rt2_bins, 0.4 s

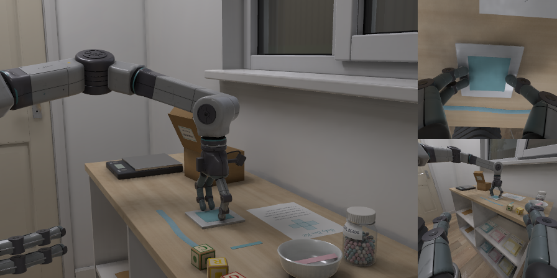R 484 -46 151, 0 100 -7, 100 0 7, 126, tips 0 -75 146, 12 74 147, -12 74 147. L 566 498 17, 0 0 -100, 71 -71 0, 61, tips 0 39 138, 12 -39 139, -12 -39 139. Camera 934 -486 388, -35 92 -19, 93 36 -1

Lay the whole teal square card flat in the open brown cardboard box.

0 128 128 128 128 128 128 0 128 128 128 128 128 128 128 128 128 127 128 122 128 128 128 131 128 128 128 128 128 128 128 128 128
